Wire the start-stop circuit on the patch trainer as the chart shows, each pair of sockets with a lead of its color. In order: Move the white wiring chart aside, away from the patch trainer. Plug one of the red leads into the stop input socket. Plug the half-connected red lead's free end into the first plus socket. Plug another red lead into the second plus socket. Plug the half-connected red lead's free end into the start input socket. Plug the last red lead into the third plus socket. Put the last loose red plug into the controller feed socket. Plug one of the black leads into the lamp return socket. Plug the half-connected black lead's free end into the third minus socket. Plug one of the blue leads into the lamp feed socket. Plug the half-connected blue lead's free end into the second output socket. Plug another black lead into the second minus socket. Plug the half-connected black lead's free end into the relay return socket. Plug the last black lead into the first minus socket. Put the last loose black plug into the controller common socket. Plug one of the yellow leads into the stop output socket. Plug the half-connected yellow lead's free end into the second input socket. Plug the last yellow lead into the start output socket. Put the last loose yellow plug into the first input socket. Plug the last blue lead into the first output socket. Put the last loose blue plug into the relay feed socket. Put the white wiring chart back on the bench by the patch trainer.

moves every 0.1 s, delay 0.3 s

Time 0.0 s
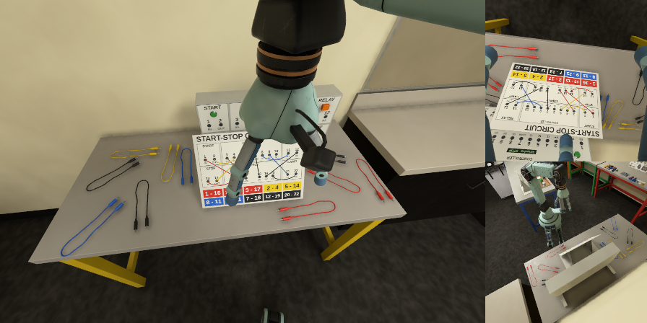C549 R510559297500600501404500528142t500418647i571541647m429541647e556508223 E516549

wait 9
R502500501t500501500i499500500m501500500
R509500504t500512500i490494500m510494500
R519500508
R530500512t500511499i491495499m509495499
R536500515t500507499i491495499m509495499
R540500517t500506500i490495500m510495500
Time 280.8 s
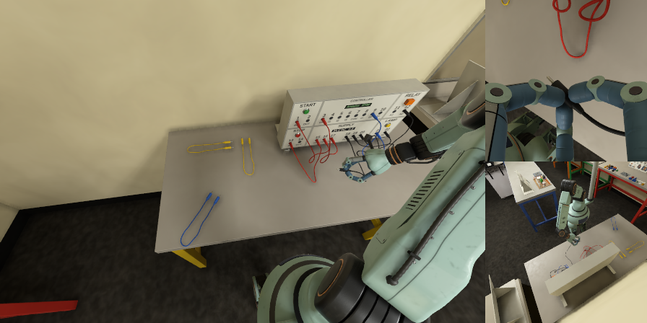C554 R604653348442579520576562481008t500490630i512505633m488505633e597539299 E491554

R537472518502534503500
R536473523502533503500i492499495
R531480535502532503500
R522489547501531502500
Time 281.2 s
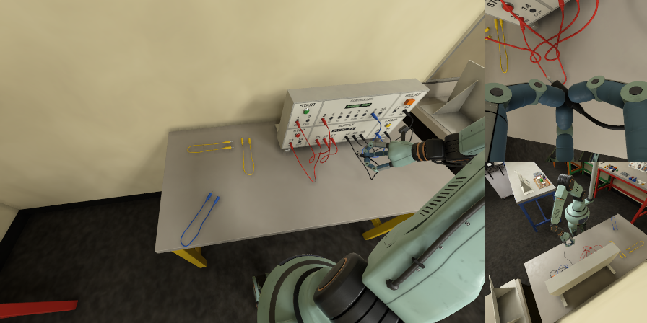C554 R621641355455575548555566448008t500490630i512504633m488505633e599533290 E491554

R510500555501526502500
R500509557501520501500
R494513551501512500500
R493513543501506499500
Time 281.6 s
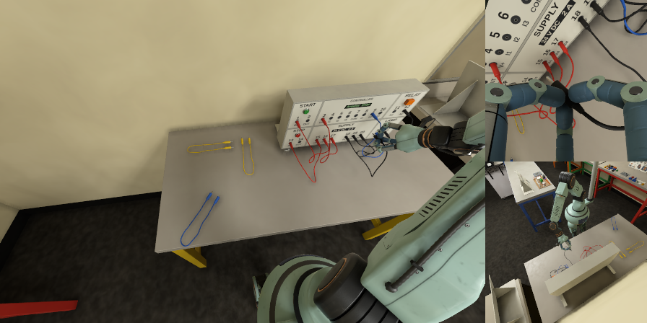C554 R634634372479573565523569431008t500490630i512504633m488505633e596531289 E491554

R494511533501503499500
R494508525
R495505516
R498503506500500500500
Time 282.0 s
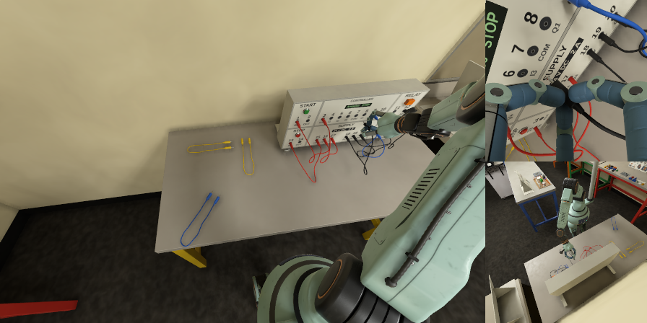C554 R633638392489572569511569429008t500490630i512505633m488505633e594537299 E491554

hold
R500500500i491499495
hold
hold
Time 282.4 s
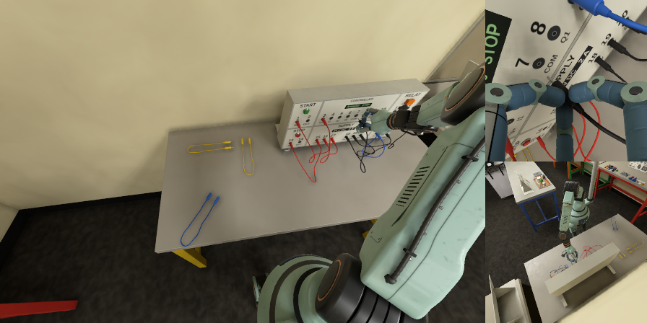C554 R632640398489572569510569429008t500490630i512505633m488505633e594541303 E491554

R499499505495501499500
R499498510491502498500t500500501
R499498511493501498500
R499500509
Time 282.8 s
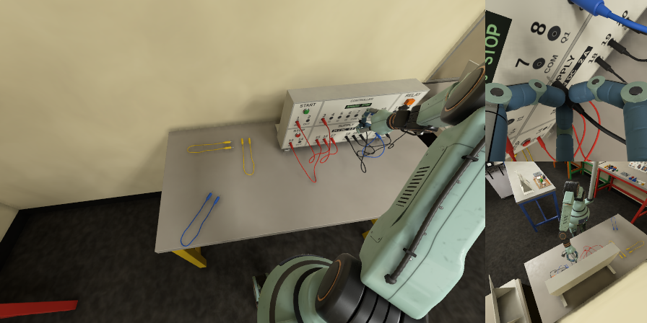C554 R632640398490572568510569428008t500490630i512505633m488505633e594541304 E491554

R499501506m509498494
R499501504
R499500505
R499500505501500500500
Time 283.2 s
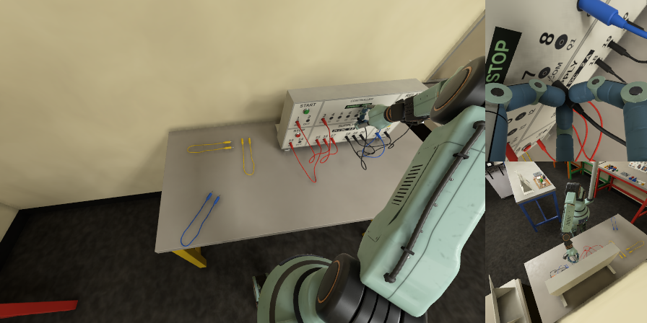C554 R631640402492578562511563423008t500490631i512505633m488505633e592542306 E491554

R499499504507500501500m509498494
R499499503514500502500
R500499502518500503500t500501499i493496495m508497496
R501500501518500503500t500500499i494497496m507498496
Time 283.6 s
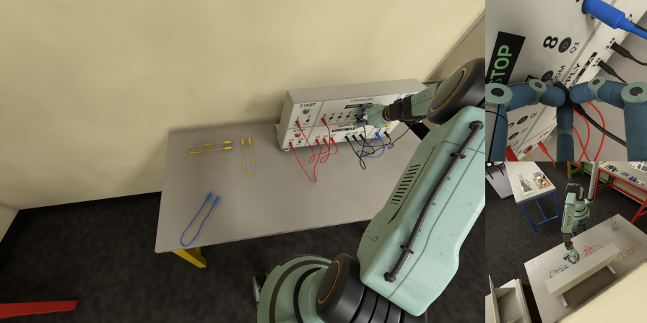C554 R631640404492577564511564424008t500490631i512506633m488506633e592543307 E491554

R501499501518500502500t500501499i493497495m507497496
R501500501516500502500m508497495
R501500502511501501500
Rm508498496
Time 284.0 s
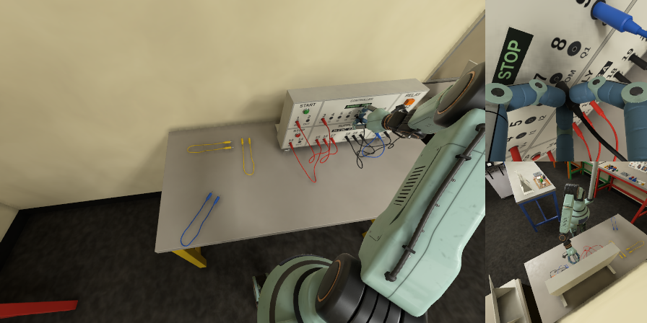C554 R630639405489559580508581442008t500490630i512505633m488505633e594544306 E491554

R499500501m508498496
hold
hold
hold
